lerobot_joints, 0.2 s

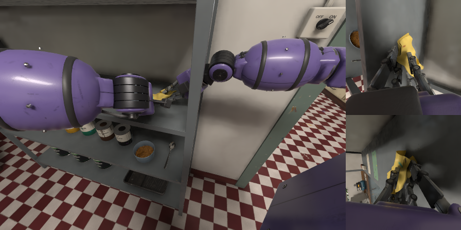R joints 47 104 -12 120 80 -34 -65, 653 -265 952, 70 35 -62, -56 -27 -78, 22. L joints 133 44 -89 115 -137 73 4, 643 -150 949, 75 -28 -60, 57 -21 80, 22. Torso joints 295. Camera 213 -42 1232, 68 -38 -62, -48 -87 0
{"right_j1.pos": 46.6, "right_j2.pos": 104.1, "right_j3.pos": -12.0, "right_j4.pos": 120.0, "right_j5.pos": 79.6, "right_j6.pos": -33.7, "right_j7.pos": -65.1, "right_grip.pos": 17, "left_j1.pos": 133.4, "left_j2.pos": 43.9, "left_j3.pos": -89.3, "left_j4.pos": 115.2, "left_j5.pos": -137.1, "left_j6.pos": 72.7, "left_j7.pos": 4.1, "left_grip.pos": 17, "t1.pos": 295.3}

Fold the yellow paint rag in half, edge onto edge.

{"right_j1.pos": 48.6, "right_j2.pos": 102.9, "right_j3.pos": -12.4, "right_j4.pos": 119.5, "right_j5.pos": 81.2, "right_j6.pos": -36.9, "right_j7.pos": -66.5, "right_grip.pos": 17, "left_j1.pos": 133.3, "left_j2.pos": 44.3, "left_j3.pos": -89.3, "left_j4.pos": 115.7, "left_j5.pos": -137.5, "left_j6.pos": 72.2, "left_j7.pos": 3.8, "left_grip.pos": 17, "t1.pos": 295.3}
